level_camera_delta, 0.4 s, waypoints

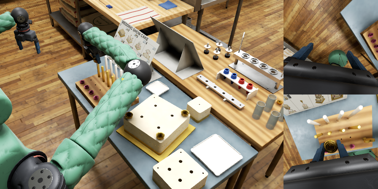R -253 930 1361, 17 98 13, 59 1 -81, 38. L -643 882 1388, 0 100 0, 95 0 -32, 110. Base. Camera 1151, 1 66 75, 100 -1 0

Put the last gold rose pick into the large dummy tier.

R626482423499500500492 L500500500 B500500500
